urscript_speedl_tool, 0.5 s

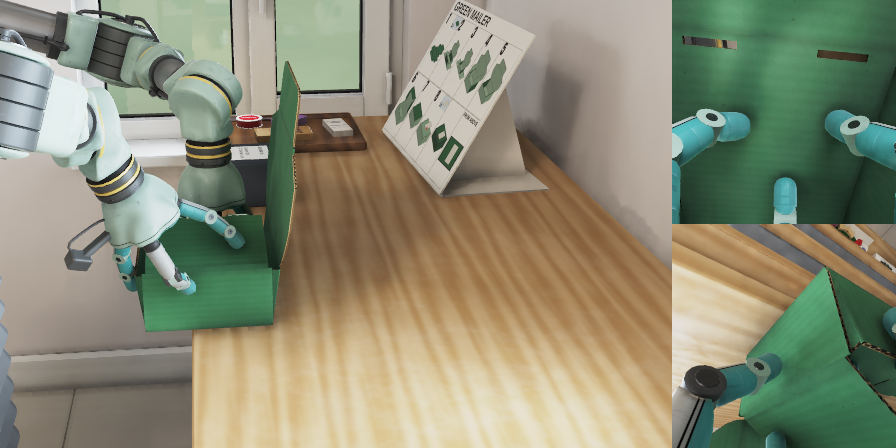R -182 503 1192, 39 87 30, -20 -24 95, 96, tips 0 -10 147, 70 42 147, -70 32 149. L -167 559 1365, 1 100 0, 73 -1 68, 59, tips 0 41 146, 32 -17 144, -32 -17 145. Base. Camera 1355, 0 34 94, 100 0 0

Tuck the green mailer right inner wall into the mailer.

speedl(in_tool([-0.009, -0.002, 0.003, -0.06, 0.06, -0.17]), a=5) # right
rq_move(88) # right
set_thumb([0.000, 0.000, 0.000]) # right
set_index([0.000, 0.000, 0.000]) # right
set_middle([0.000, 0.000, 0.000]) # right
speedl(in_tool([0.000, 0.000, 0.000, 0.00, 0.00, 0.00]), a=5) # left
rq_move(128) # left
set_thumb([0.000, 0.000, 0.000]) # left
set_index([0.000, 0.000, 0.000]) # left
set_middle([0.000, 0.000, 0.000]) # left
set_base([0.000, 0.000, 0.000])
